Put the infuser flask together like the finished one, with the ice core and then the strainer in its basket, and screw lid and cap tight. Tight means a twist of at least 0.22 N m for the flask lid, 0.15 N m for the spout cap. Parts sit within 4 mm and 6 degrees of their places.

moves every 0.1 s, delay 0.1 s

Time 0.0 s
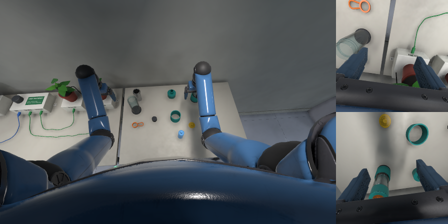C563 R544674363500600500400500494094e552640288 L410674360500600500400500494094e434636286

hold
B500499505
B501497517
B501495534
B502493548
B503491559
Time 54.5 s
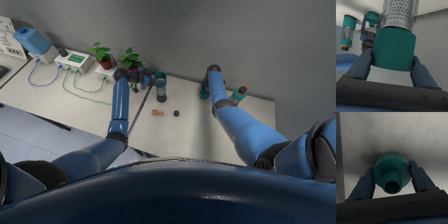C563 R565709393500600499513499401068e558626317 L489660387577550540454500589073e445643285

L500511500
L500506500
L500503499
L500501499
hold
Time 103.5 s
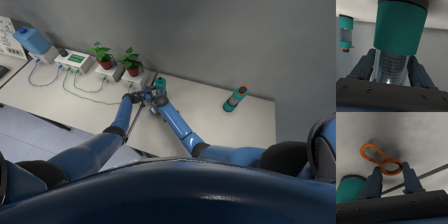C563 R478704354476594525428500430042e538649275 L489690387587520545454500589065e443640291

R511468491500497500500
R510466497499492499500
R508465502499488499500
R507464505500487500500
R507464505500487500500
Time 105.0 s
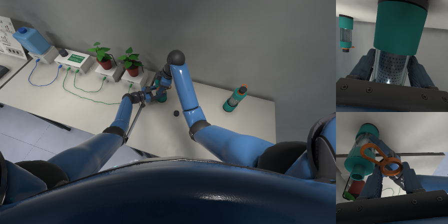C563 R488656369466594501496500400042e534637302 L489690387587521545454500589065e443640291

R499490524501482500500
R497496525501482500500
R496501526500483500500
R495503525500485500500
R496504519501491500500
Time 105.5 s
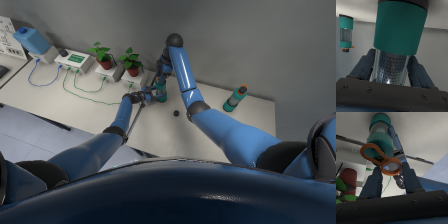C563 R486655382468594489529499404042e531624317 L489690388587521545454500589065e443640291

R498503512501497500500
R499501506
R500500502
hold
hold
R501501500
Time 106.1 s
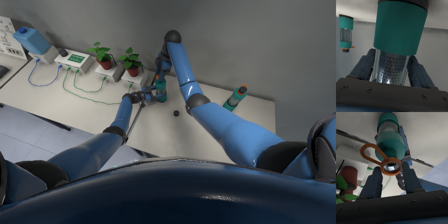C563 R485655386468594489532500405042e530621319 L489690387587521545454500589065e443640291

R502502500
R502502500
R501502500
hold
hold
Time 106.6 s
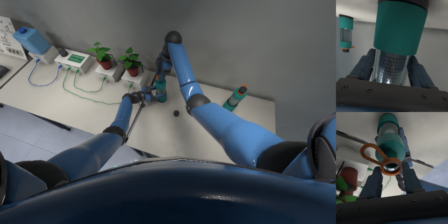C563 R486656386468594489532500405042e530621319 L489690387587521545454500589065e443640291

hold
R501500500
R501501500
R501502500
R501503499
R500503499
R500503500
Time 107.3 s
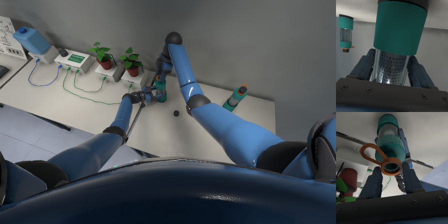C563 R486658386468594489531500405042e531622319 L489690387587521545454500589065e443640291

hold
hold
hold
R500501500
R500502500
R500504500
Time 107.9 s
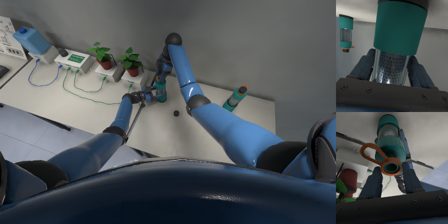C563 R486659386468594489532500405042e531622319 L489690388587521545454500589065e443640291

R500505500
R500506500
R500507500
R500507499
R500506499
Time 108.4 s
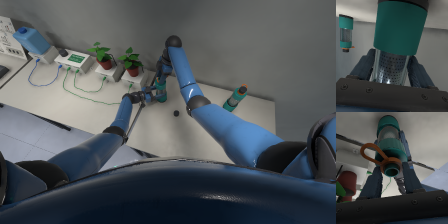C563 R486662386468594489532500405042e531622318 L489690387587521545454500589065e443640291

R500504500
R500502500
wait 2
R500500500
R500501500
hold
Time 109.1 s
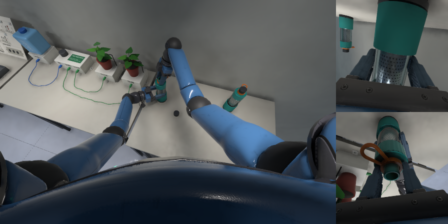C563 R486664386468594489532500405042e531623318 L489690388587521545454500589065e443640291

hold
R500500500500500500514
hold
hold
hold
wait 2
